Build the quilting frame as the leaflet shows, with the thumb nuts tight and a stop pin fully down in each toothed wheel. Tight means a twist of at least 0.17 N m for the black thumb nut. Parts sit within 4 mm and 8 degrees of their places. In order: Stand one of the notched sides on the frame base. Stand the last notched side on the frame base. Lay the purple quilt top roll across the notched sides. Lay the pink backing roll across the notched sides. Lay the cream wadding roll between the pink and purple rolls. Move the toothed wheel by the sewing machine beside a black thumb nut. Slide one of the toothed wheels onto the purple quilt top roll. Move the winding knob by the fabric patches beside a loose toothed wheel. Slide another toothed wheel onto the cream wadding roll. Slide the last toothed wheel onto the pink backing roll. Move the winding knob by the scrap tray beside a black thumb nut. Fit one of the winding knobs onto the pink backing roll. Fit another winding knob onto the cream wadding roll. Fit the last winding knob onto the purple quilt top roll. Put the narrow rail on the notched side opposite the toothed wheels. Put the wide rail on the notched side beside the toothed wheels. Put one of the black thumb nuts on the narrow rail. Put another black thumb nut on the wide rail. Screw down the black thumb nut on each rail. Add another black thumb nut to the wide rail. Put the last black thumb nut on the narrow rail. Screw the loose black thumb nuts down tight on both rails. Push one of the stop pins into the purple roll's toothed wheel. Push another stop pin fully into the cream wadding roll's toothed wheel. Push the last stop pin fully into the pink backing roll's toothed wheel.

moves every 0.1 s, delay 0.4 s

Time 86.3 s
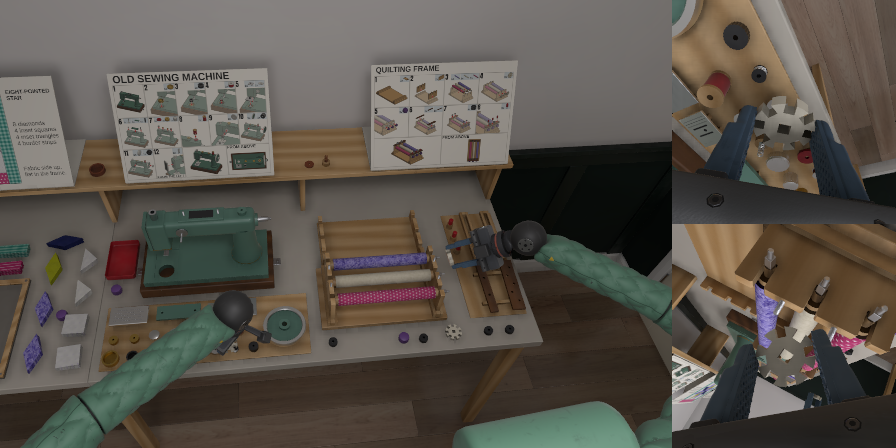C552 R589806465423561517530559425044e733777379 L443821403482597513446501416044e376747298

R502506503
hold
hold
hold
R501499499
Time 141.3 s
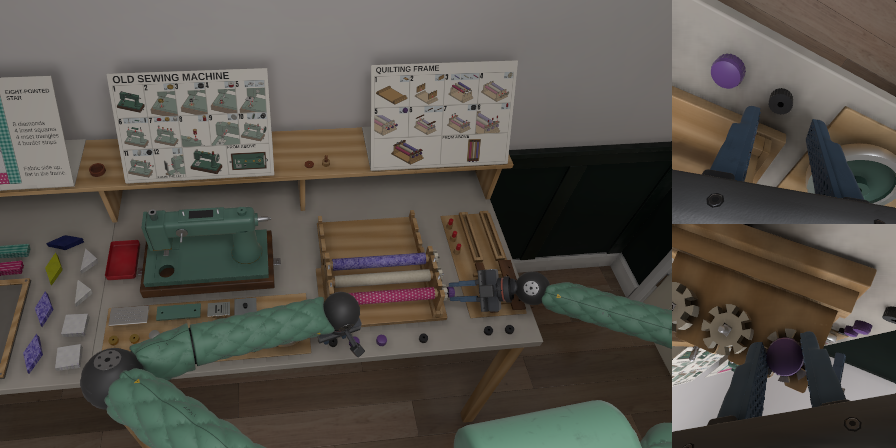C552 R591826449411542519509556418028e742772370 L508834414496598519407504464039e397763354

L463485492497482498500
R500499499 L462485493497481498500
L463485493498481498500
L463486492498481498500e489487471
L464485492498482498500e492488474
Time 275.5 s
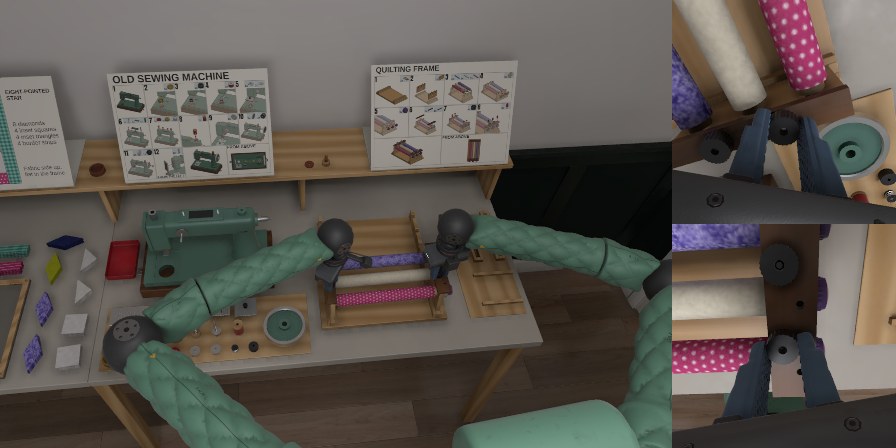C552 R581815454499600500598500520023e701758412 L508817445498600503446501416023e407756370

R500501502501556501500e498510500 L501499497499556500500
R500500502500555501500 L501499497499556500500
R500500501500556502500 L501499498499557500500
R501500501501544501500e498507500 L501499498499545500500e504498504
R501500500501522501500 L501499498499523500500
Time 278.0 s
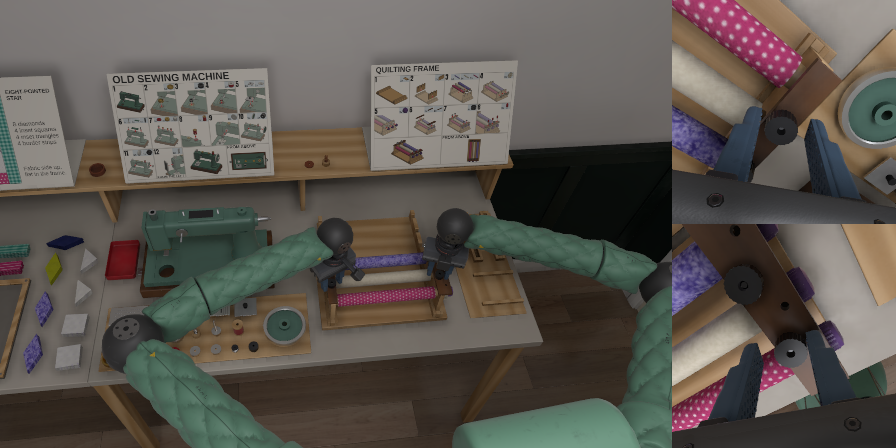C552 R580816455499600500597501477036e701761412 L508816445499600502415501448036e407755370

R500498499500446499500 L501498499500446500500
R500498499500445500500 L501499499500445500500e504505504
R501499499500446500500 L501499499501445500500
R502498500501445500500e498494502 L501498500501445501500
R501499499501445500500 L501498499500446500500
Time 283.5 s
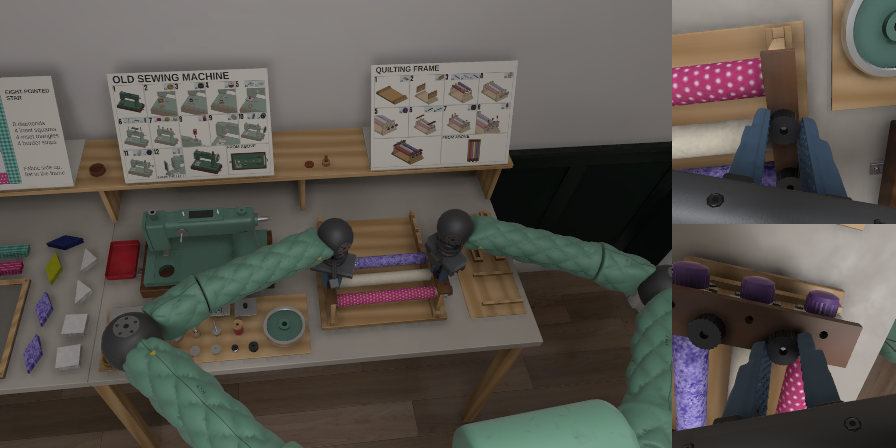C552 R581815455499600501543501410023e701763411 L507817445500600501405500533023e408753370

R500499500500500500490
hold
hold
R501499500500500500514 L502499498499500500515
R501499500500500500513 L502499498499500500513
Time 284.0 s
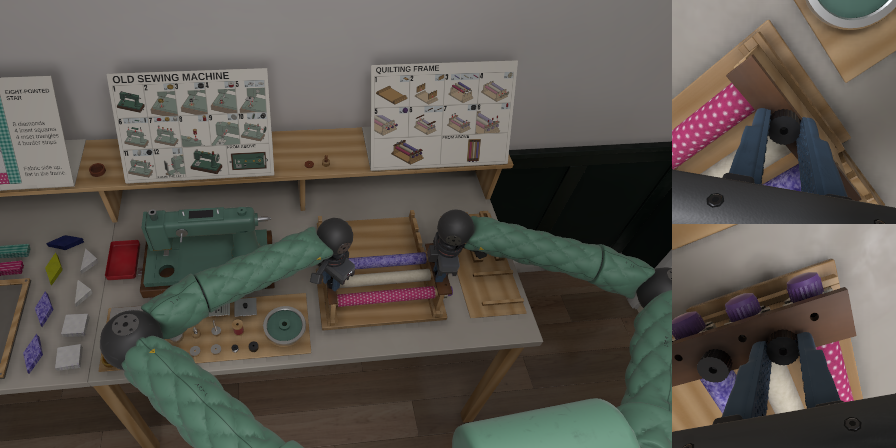C552 R581816456499600502502502400023e701765411 L507817446501600501428500569023e407752370

hold
L501499498
R501499499500498501500 L500499499500499499500
R501499499501481500500 L500498499500482500500
R500499499501459500500 L501498499501460500500
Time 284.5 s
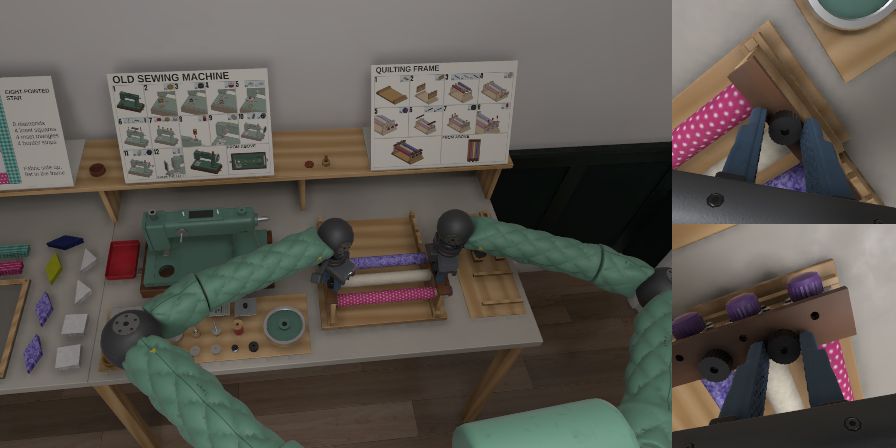C552 R581816456499600501501501400035e701765411 L507817445501600500428500569036e408752370

R500498499501448499500e497494503 L501498499501448500500
R501498499500445499500 L500499499500445500500
R501498499500444499500 L500498500500444500500e505504505
R501500498500444500500 L500499500501444500500
R501499499501446500500e498495502 L500498499501446500500
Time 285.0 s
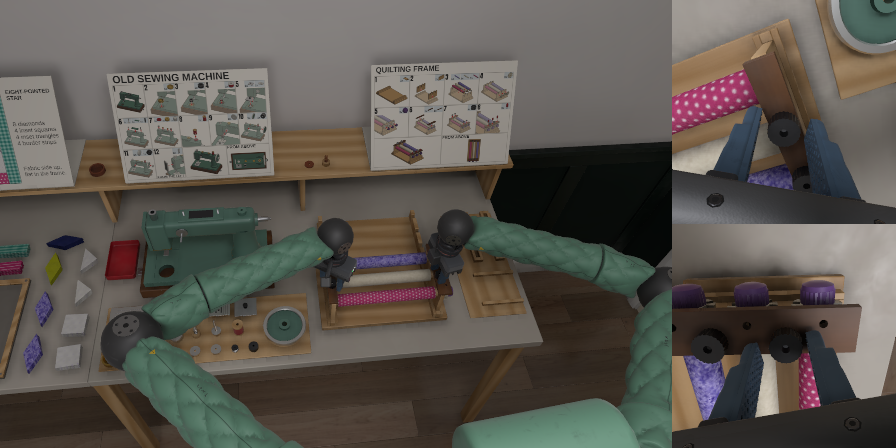C552 R581816456498600502530502405036e701765411 L508817445501600501411501546036e407753370

R500498499501445500500 L500498498500445500500
R500498499501445499500 L501498499500445500500
R501499499501446499500 L501499499501446501500
R501499500500446499500 L501498499501446501500e505504505
R501499499500445500500 L501498498501445500500
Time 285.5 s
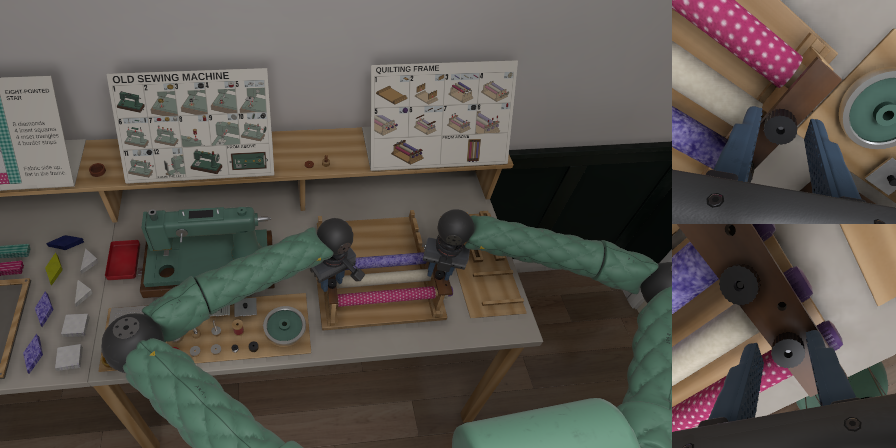C552 R581816454499600501599502486036e701761411 L508817445499600502420501439036e407754370

R500498499500446500500e496496503 L500498499501446500500
R501498499501446499500 L500499498500446500500
R500497500501445500500 L500499499500445500500e504505504
R500499499500446500500 L500499499501446500500
R500499499500445499500e496497503 L501498499501445500500
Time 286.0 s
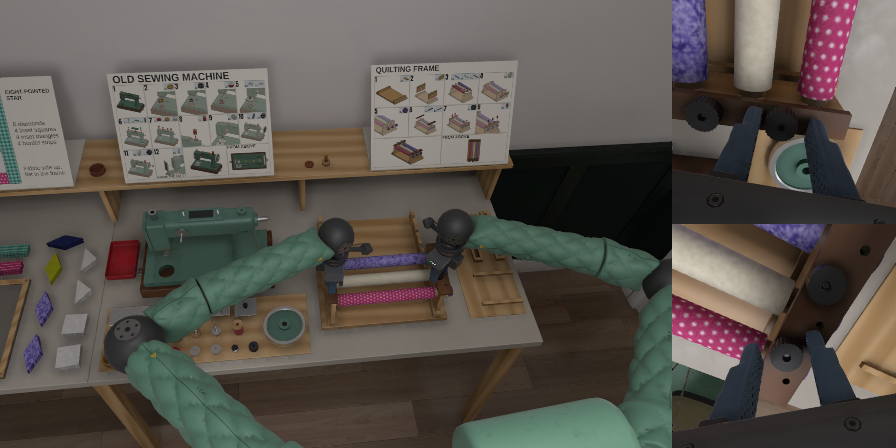C552 R582816454499600500563500578036e701758412 L509817445497600501511501401036e408757370

R501499499501446499500 L501499499501445500500
R501498499501446500500 L501499499501446500500
R501499499500444500500e497498502 L501498499500445500500
R500499499500445499500 L501497500500445500500
R500499500501445499500 L500498500500445501500e504505504
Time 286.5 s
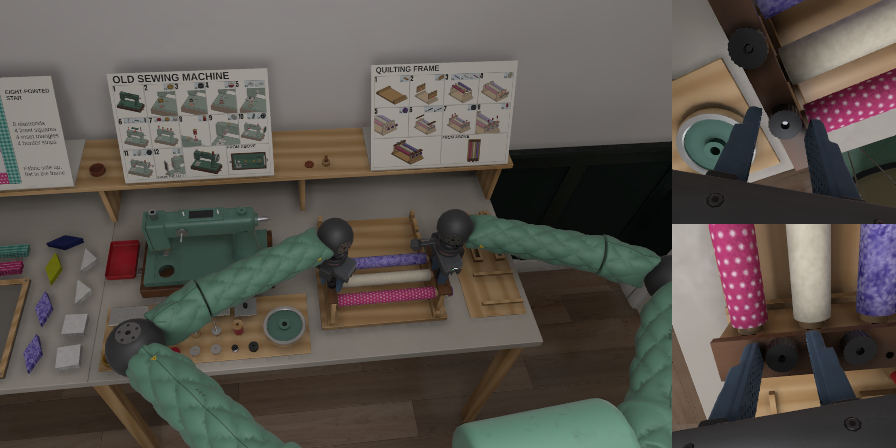C552 R582816454500600501467499594036e701755412 L509817446498600499590502457036e408759369

R501499499501445499500 L500499499500445501500
R501498499500445499500e498496502 L501498499501445500500
R500498499500446499500 L501498499501445500500
R500498499501445500500 L500499498500444500500
R500499498500446500500 L501499499500446500500e504506503
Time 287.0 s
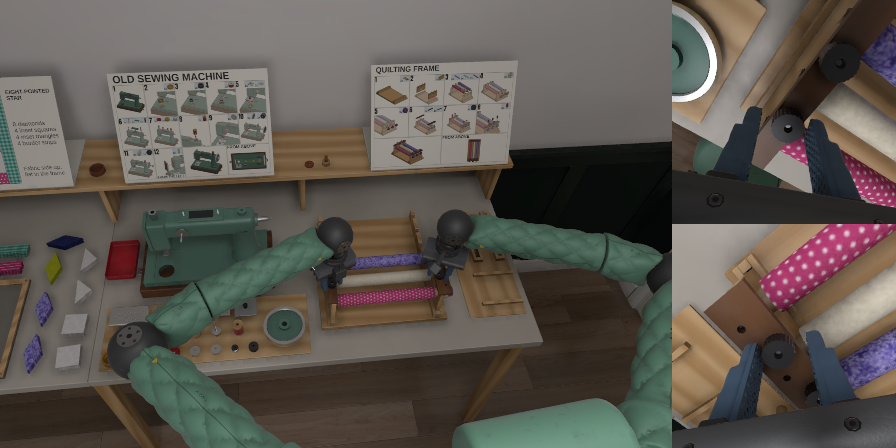C552 R583816455500600502402499520036e701752412 L508817447499600497583502555036e408762369

R501499499500447499500 L501499499500448501500
R500499499501463499500 L501499499500463501500
R501499499500484500500 L501499499500484500500
R500498499500497500500
R501499499500500500479 L500498499501500500479
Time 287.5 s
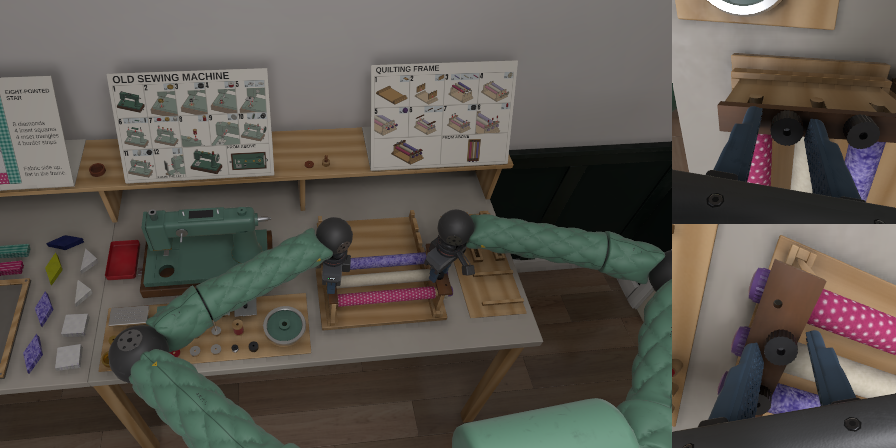C552 R582816456499600502431500427036e701750412 L507816446501600499497501600036e408765369

hold
L501499499
R500498499 L501499499
hold
hold
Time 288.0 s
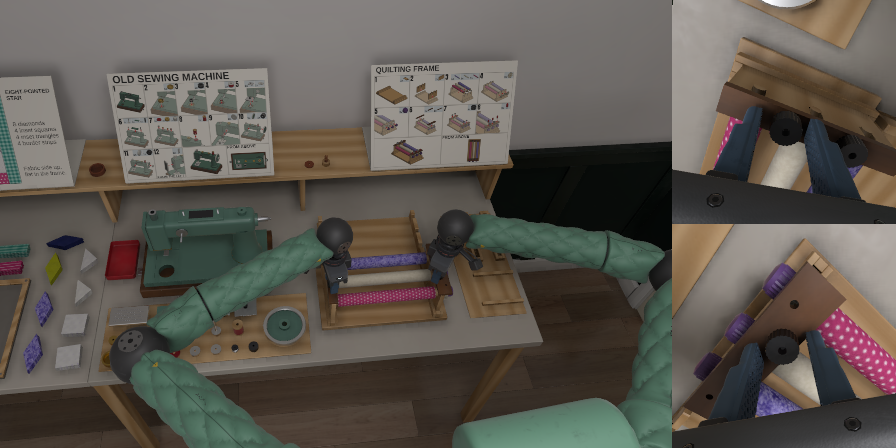C552 R582816456499600502450501413036e701750412 L507816446501600499473501596036e408766369

R500498499500502500500 L501499498499502500500
R500498499500519500500 L501499498499519500500
R500498499500540501500e496504502 L501499498499541500500
R499498499500551501500 L501499498499552500500
R499498499500554501500 L501499498500555500500
R499498498500555501500 L501499498500555500500e503496505
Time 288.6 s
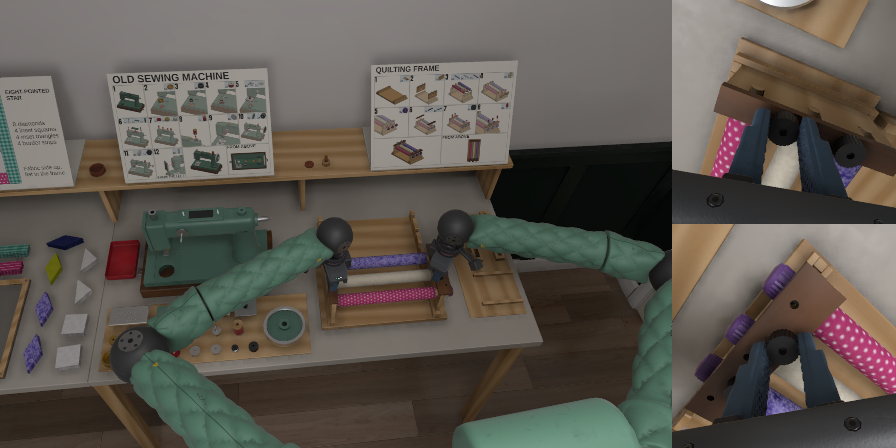C552 R582816456499600502446501416023e701750412 L507816446501600499477501597024e408766369

R500498498500555502500e498506501 L501499497499555500500
R500498498499554502500 L502499497499555500500
R499498498499556502500 L502499497499557500500
R498498498500556502500 L501499497498557500500
R497498498500556502500e496507502 L501499497498557499500e503496504
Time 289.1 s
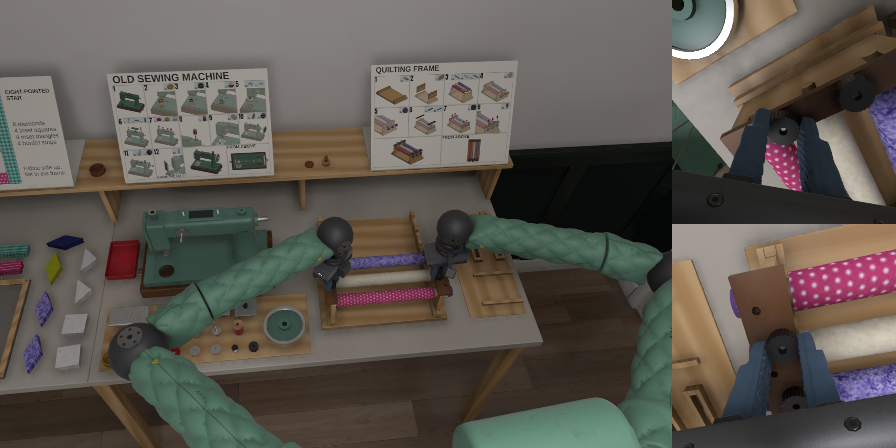C552 R583816456501600502400501495023e701752412 L508816447499600498566502575023e408763369

R497498499500555503500 L501499497498555499500
R497498499500556503500 L501499497499557500500
R497498499501556502500 L502499497499556500500
R498498500501555502500e496507502 L501500498499555500500e503496504
R497498500500555502500 L501500498499556500500
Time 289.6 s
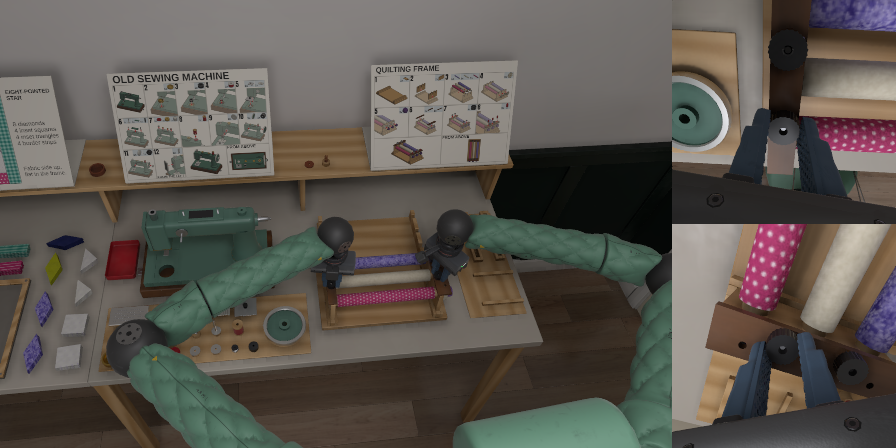C552 R584816454502600501435500576023e701753412 L509816447498600499600502492023e408760369

R497499500500556502500 L501500498498557499500
R498500500500555501500 L501500498498556499500
R498501501500555502500e497507501 L501500498498555500500
R498501501500556502500 L501500498499556500500
R499501501500556502500 L501500498499557500500e503496504
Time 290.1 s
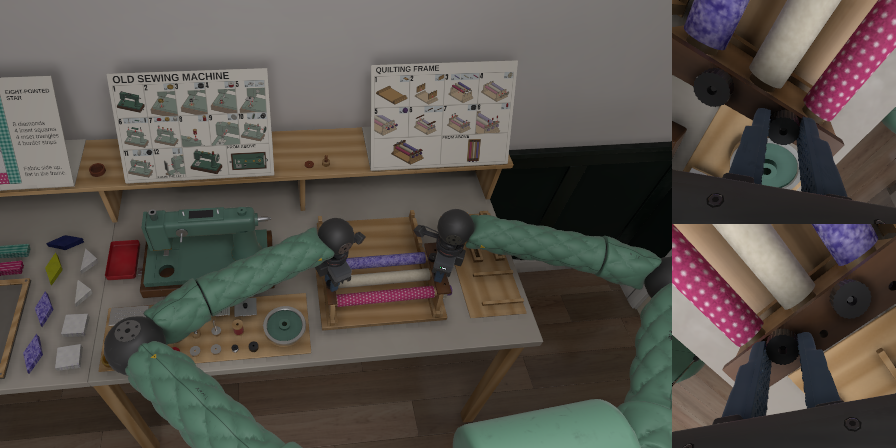C552 R582816453500600500542500591023e701756412 L509816446496600501535503406023e408757370

R499501501500556502500 L501499498498557500500
R500501501500556502500 L501499498498556500500
R500501501500556502500 L501499498498556500500
R500501501500556502500 L500499498499555500500
R500501501500556501500e497508501 L500499498499555500500e503497503
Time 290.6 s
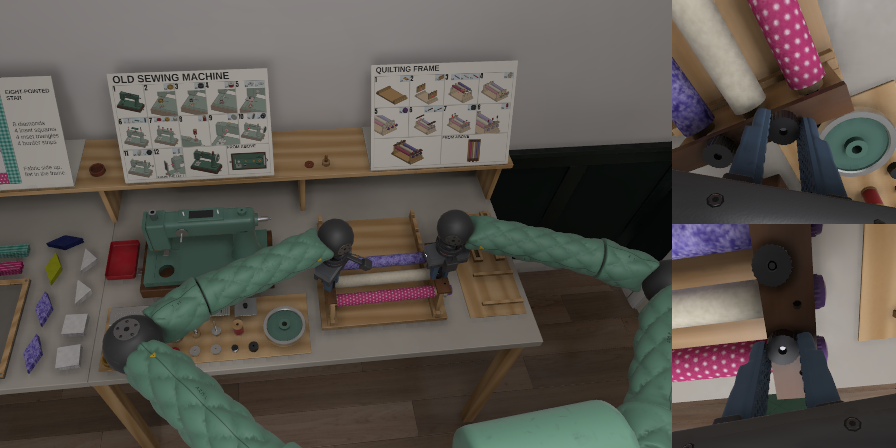C552 R581816454500600501599500512023e701759412 L508817445498600503438501421023e408755370

R500501501500556501500 L500499498499555500500
R501500501500555501500 L501499498499555500500
R501500501500553501500 L501499498499554500500
R501500500500536501500 L501499498499536500500
R501500500501515501500 L501499498499514500500e503498504
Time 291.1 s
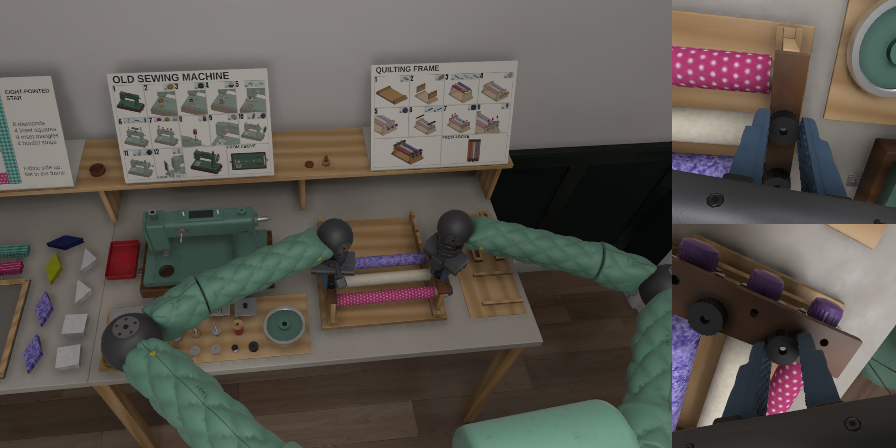C552 R581816455499600501561501421023e701763411 L507817445500600502401500513023e407753370

hold
R501499500
R501499500500500500514 L501499498499500500514
R501498500500500500513 L501499498499500499513
hold
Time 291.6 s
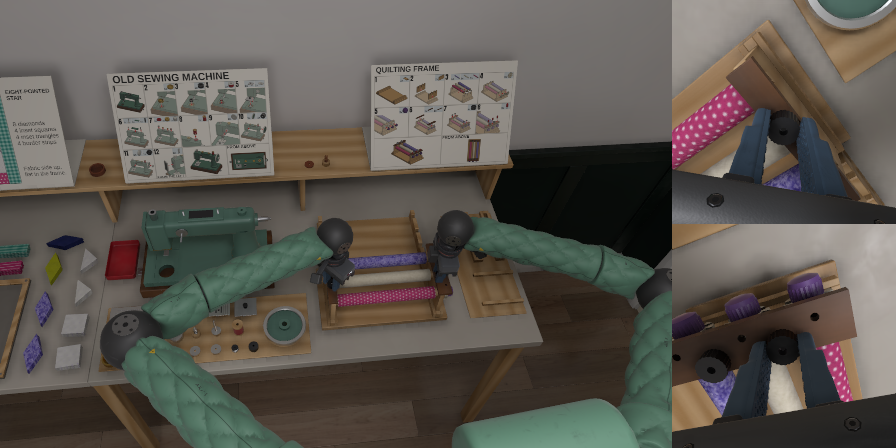C552 R581816456499600502502502400023e701766411 L507817446501600501428500569023e407752370

L501499498500499500500
R501499499500498500500 L501499499500498500500
R500499499500483500500e496497503 L501499499500483500500
R500499499500463500500 L501499499500464500500
R500498499501451500500 L501498499500454500500
R501498499501448499500 L500498499501451500500
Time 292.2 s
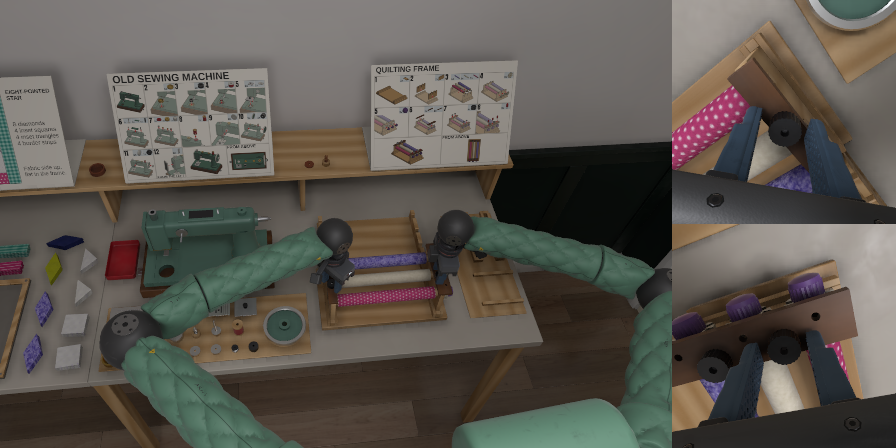C552 R581816456499600502502502400036e701766411 L507817445501600500428501570036e407752370

R501498500501449499500 L500498499501451501500
R500498499500448499500e496494503 L500498499500451500500e503504504
R500498499500447499500 L501498500500450500500
R500498499501449500500 L500498500501451500500
R501498499501449500500 L500499499501451500500
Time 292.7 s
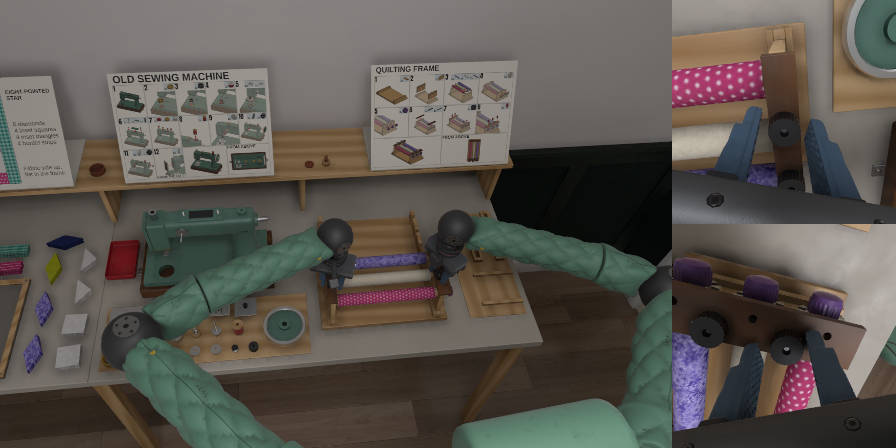C552 R581816455499600501562502422036e701763411 L508817445501600501401501514036e407753370

R501497498500449500500e497495503 L500498499500450500500e505505504
R500497498500466500500 L501498499500451500500
R501498499500486500500 L501498499501451500500
L501499498501452500500
L501498499500452500500e504504504
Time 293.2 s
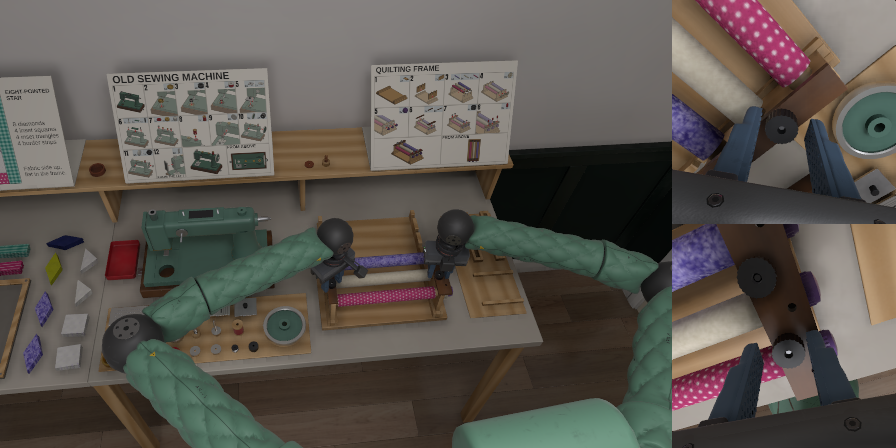C552 R581816454499600501600501507036e701760411 L508817445499600502429501430036e407755370

R500499499 L501499499500468500500
hold
L501499499500498501500
R500498499501500500479 L500498499500500501479
L500498499500500500500
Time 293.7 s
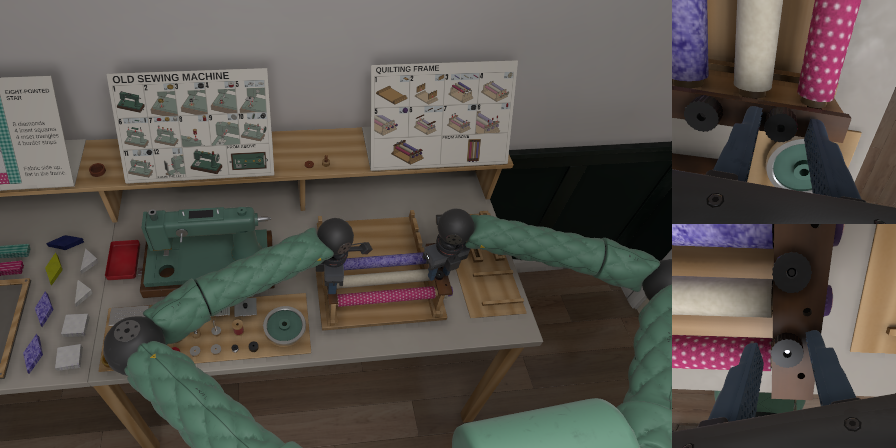C552 R581816454499600500593501537036e701758412 L509817445498600501512501401036e408757370

R501499499500500500500
hold
R501499499500501500500 L501499498500502500500
R500499499500514500500 L501499498500518500500
R500499499500531500500 L501499498500537500500
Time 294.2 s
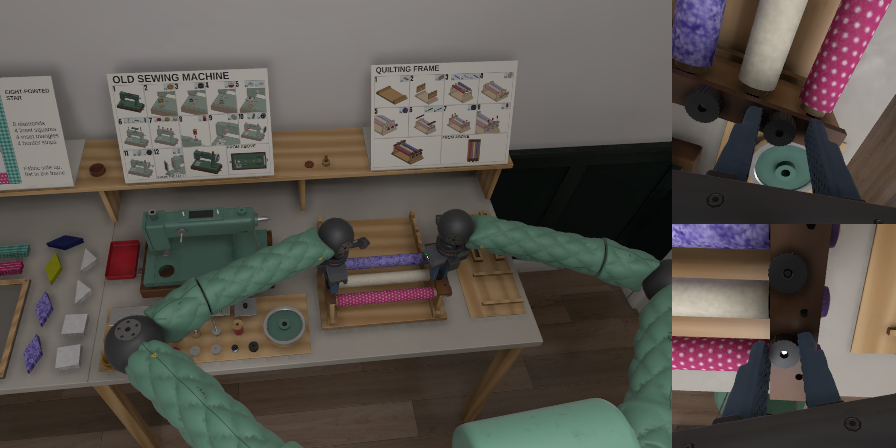C552 R581816454499600501593501537023e701758412 L509817445497600500523501403030e408757370

R500499500500541501500 L501499498499549500500
R500500500500543501500 L501499498499552500500
R500500500499543501500e496507502 L501499498499553500500e504497504
R499500499500544501500 L501498498499552500500
R499500499500544502500 L500499499499553500500
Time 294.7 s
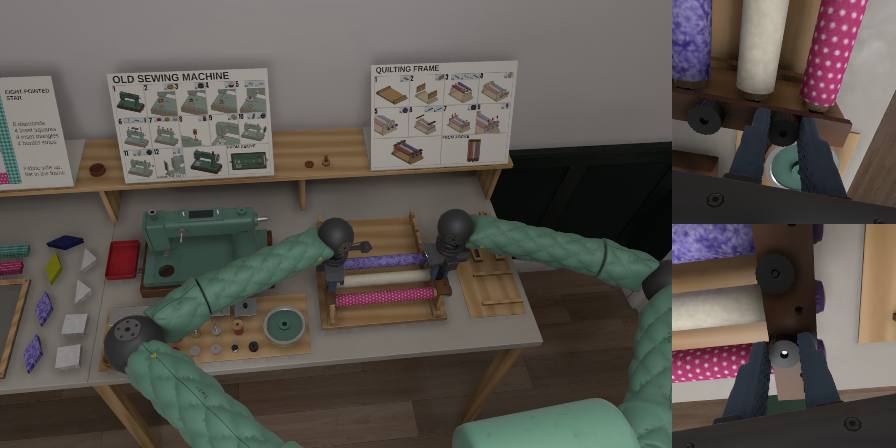C552 R581816454499600501599501516023e701759412 L509817445497600501498501400023e408756370

R499500499500542502500 L500499500499553500500
R499500499500529502500 L500499500499553500500
R498500499500512501500 L500499499499551500500e503497504
L500499499500535499500
hold
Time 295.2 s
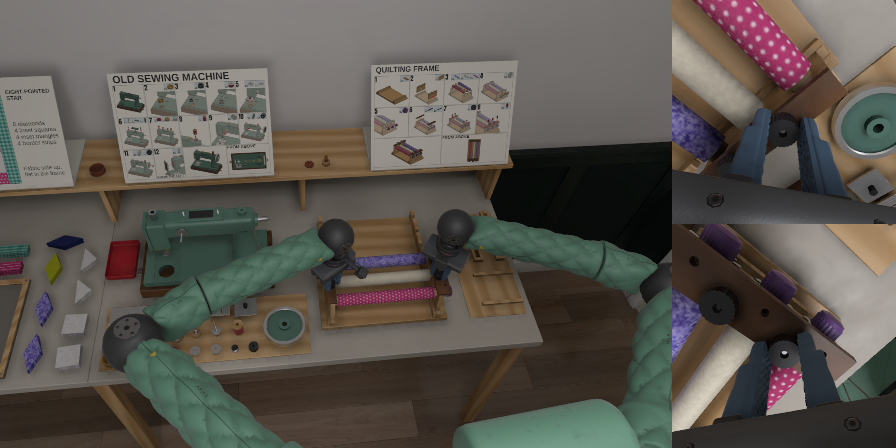C552 R581816455500600501584501446023e701762411 L508817444499600502423500436023e408755370

L501498500500503500500
hold
hold
R499500500500507501500 L501498500501508500500
R499500500500516501500 L501498500501517500500
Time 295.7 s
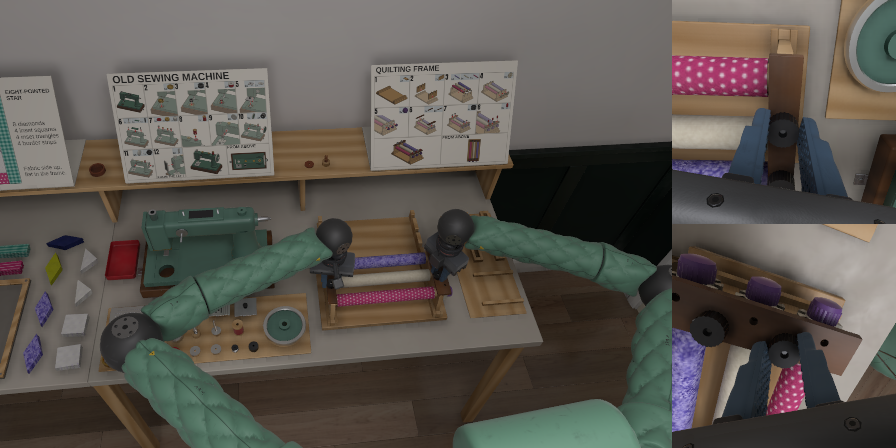C552 R581816455499600501561501421023e701763411 L507817445501600501400501510023e407753370

R499499499501513501500e496501502 L501498500500515500500
R498499499501506501500
L502498499
hold
L502498499501501500514
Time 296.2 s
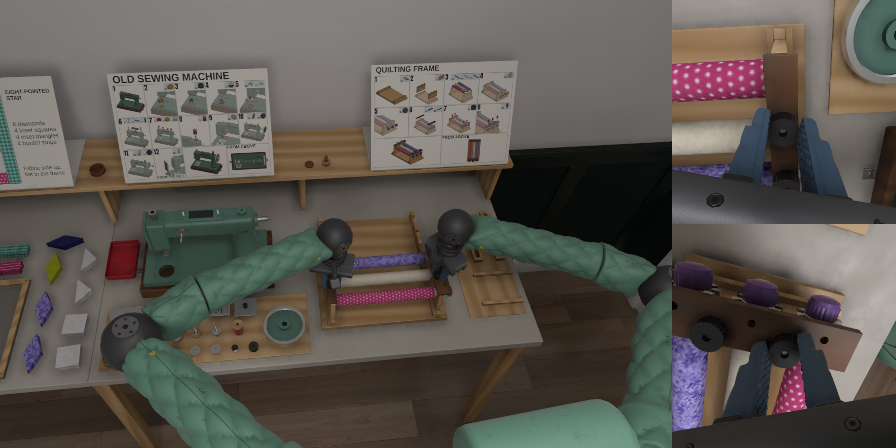C552 R581816455499600501552501415023e701764411 L507817445501600501402500521024e407753370

R498499500500507501500 L502498499501501500512
R498499500500515501500
R499499500500514501500
hold
hold
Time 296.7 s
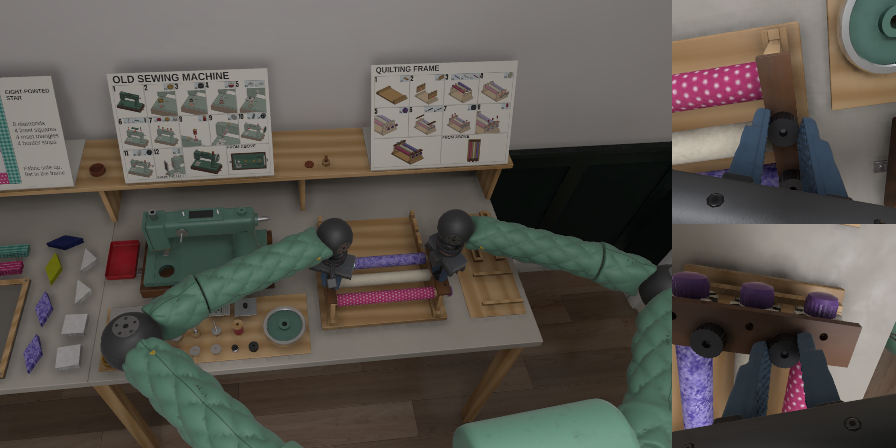C552 R581816455500600501547501412023e701763411 L507817445500600501404500527024e407753370

R499499500501500501500
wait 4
L499499499
hold
hold
hold
R500499500501509501500
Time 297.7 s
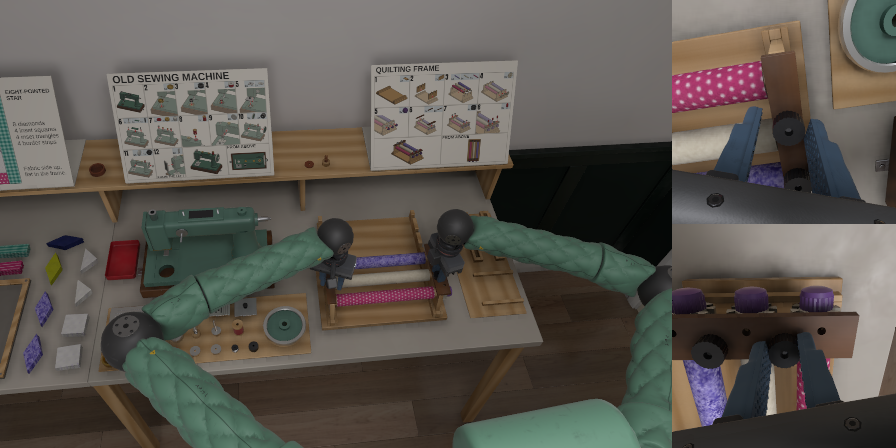C552 R581816455499600501532501405023e701764411 L507817445500600501404500528036e407753370

R500499501501517501500
R500499501500512501500
hold
hold
R500499501501510501500
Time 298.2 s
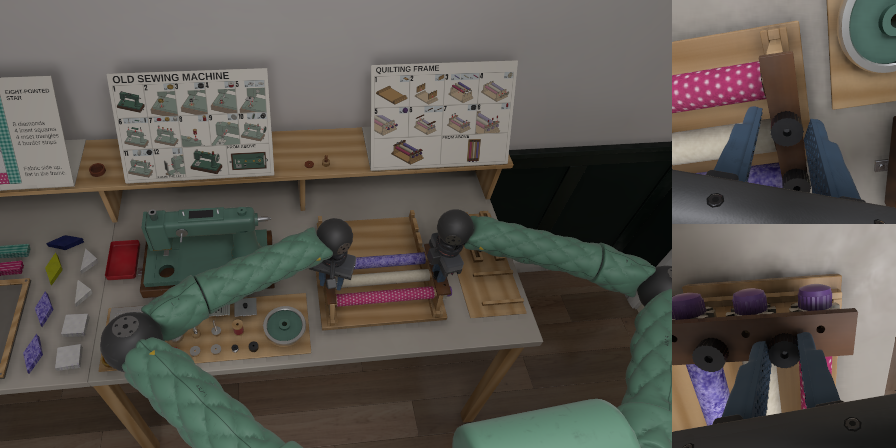C552 R581816455499600501523502403023e701764411 L507817445500600501404500528036e407753370

R500499501501518501500
R500499501500513501500
hold
hold
R500499501501500500515
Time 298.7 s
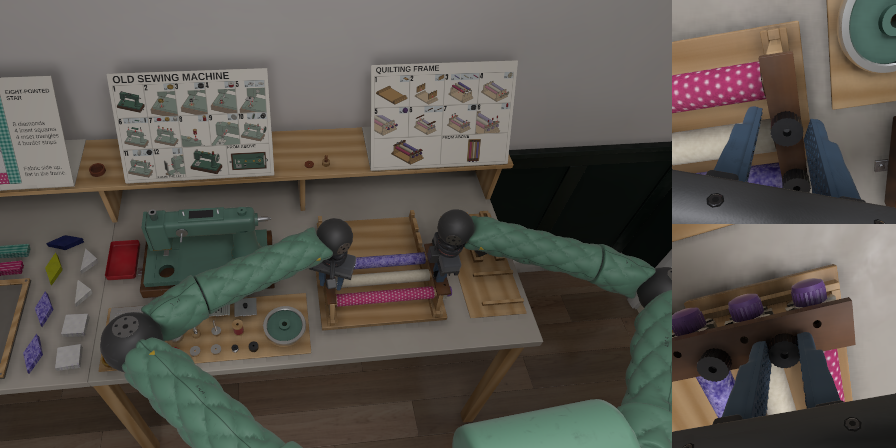C552 R581816455499600501510501401023e701765411 L507817445500600501404500528036e407753370

R500499501501500500513
hold
hold
R500498498500496500500
R500498498500477500500
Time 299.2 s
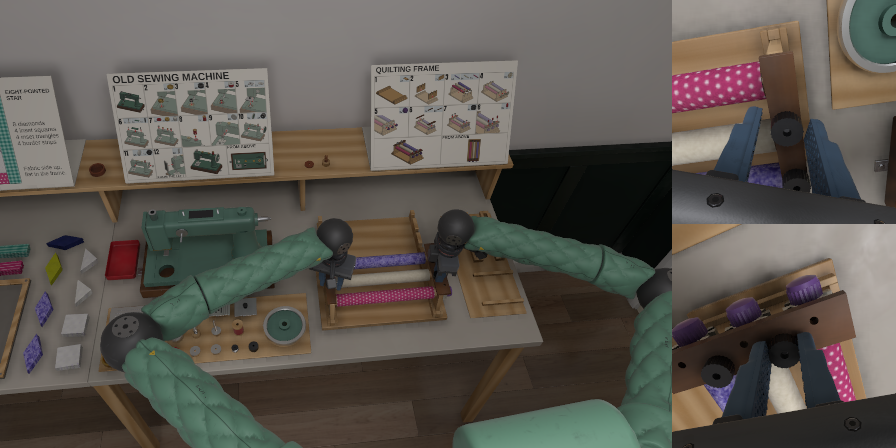C552 R581816456499600501498501400026e701766411 L507817445500600501404500528036e407753370

R501499499501457500500e496495503
R501499499501446500500
R501498499501445499500
R501498499501444499500
R500499499500445499500e497495503
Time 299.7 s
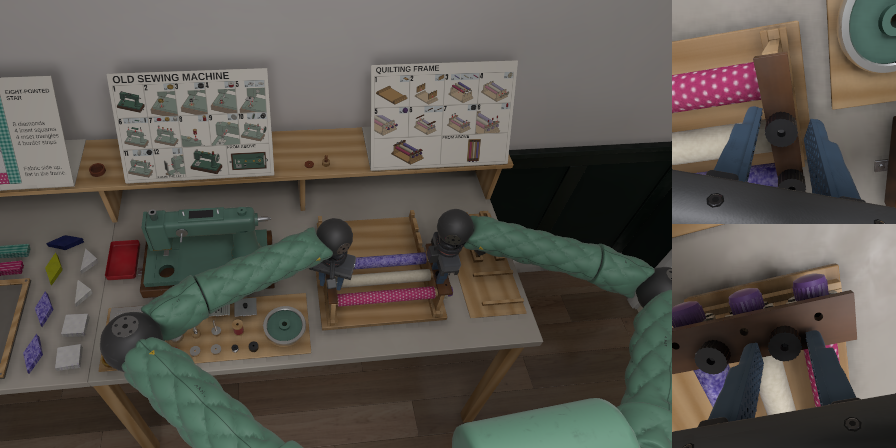C552 R581816456499600501521502402036e701765411 L507817445500600501404500528036e407753370

R500499499500445499500
R500498499501446500500
R501498499501445500500
R501498499500444499500e497493503
R501498499500445499500
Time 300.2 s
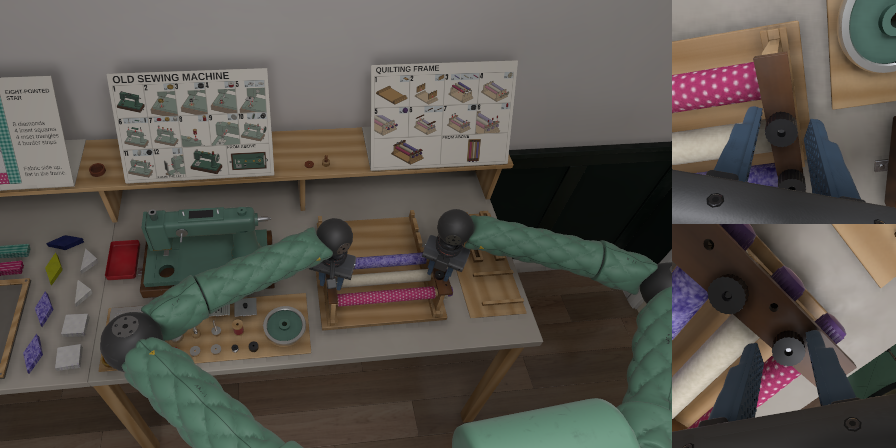C552 R580816455499600501594501467036e701761411 L507817445500600501404500528036e407753370

R500498499501445500500
R500499499501446500500
R501498500500446499500
R501498499500445499500e496496503
R500498499501444500500
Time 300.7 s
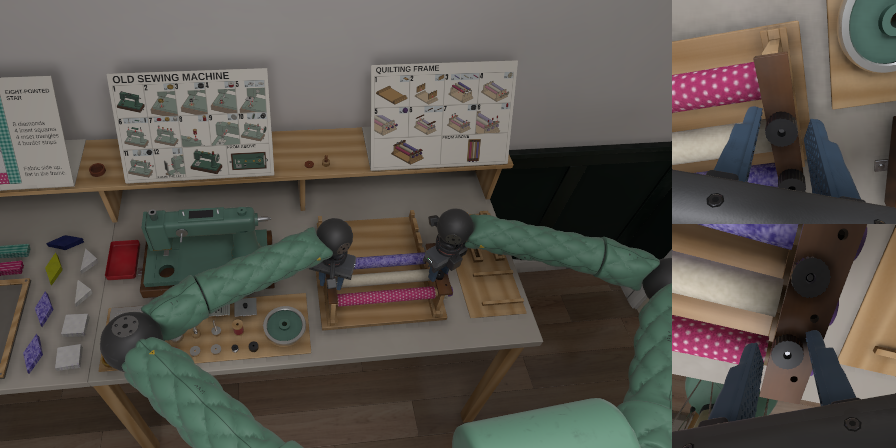C552 R581816454499600500577500564036e701757412 L507817445500600501404500528036e407753370

R500499499501445500500
R500499499500450499500
R500499499500468499500
hold
R501498499
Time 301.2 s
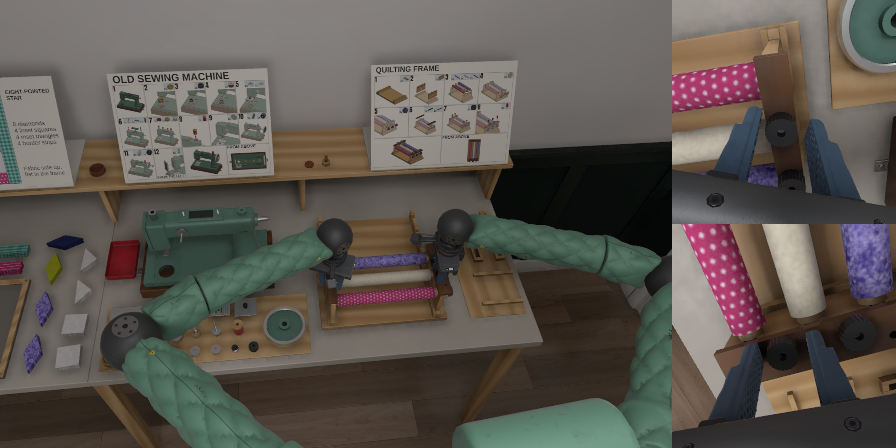C552 R582816454499600501486499599036e701755412 L507817445500600501404500528036e407753370

R501498499500500500479
hold
hold
hold
R500499500500504501500
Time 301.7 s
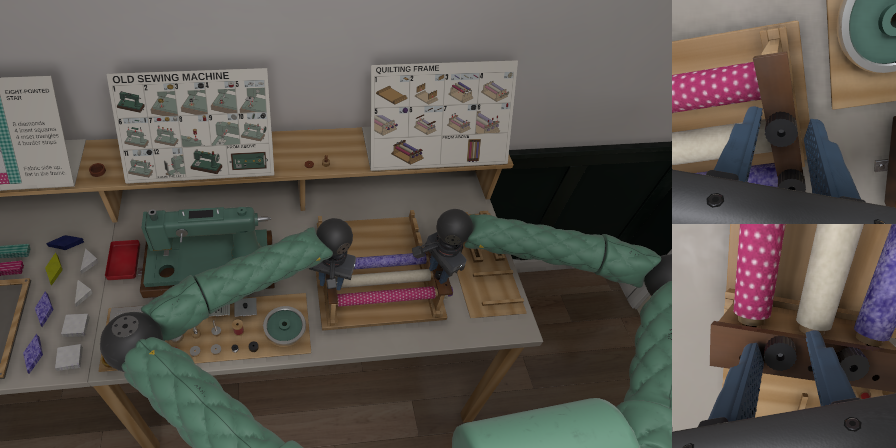C552 R583816454500600501450499587036e701754412 L507817445500600501404500528036e407753370

R500499500500521501500e496502502
R501499500500539500500
R500499500500548500500
R500499500500552501500
R500499500500552501500e495506502
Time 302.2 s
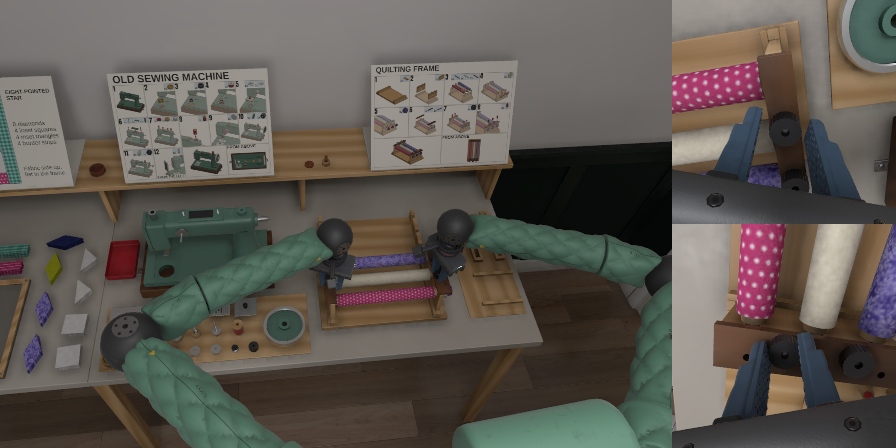C552 R583816454500600500455500589023e701755412 L507817445500600501404500528036e407753370

R500499500500551501500
R500499499500552501500
R500499499500553501500
R500499498500552501500
R500499497499550501500e495506502
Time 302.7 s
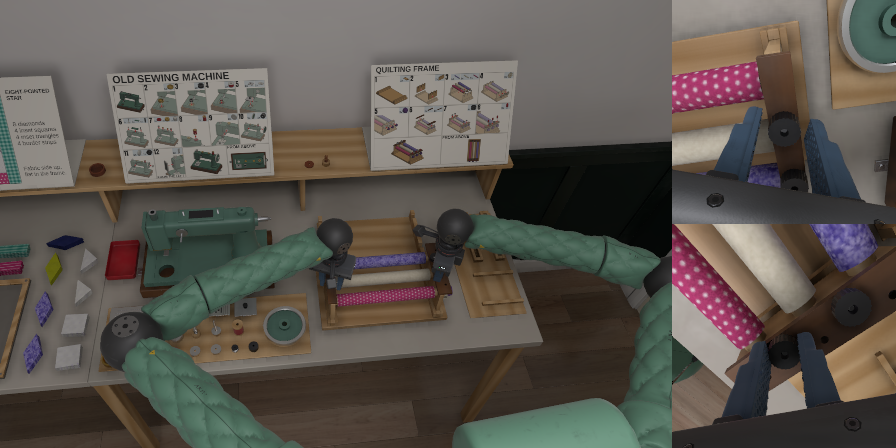C552 R582816454500600500540500592023e701756412 L507817445500600501404500528036e407753370

R500499497499550501500
R499499498499552501500 L500498499
R499499499499552501500
R499499499500550501500
R500499499500552502500e496507501
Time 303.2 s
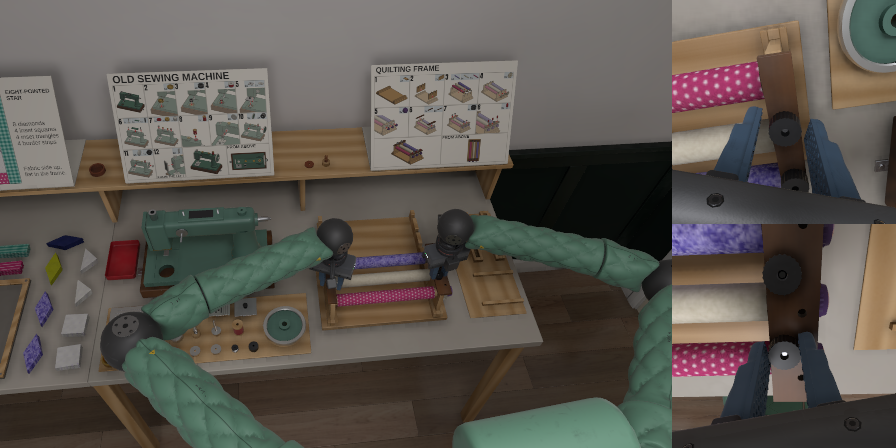C552 R581816454499600501598501522024e701759412 L507817445500600501404500528036e407753370

R500499499500547502500
R500499499500530501500
R499499499500512501500
hold
hold
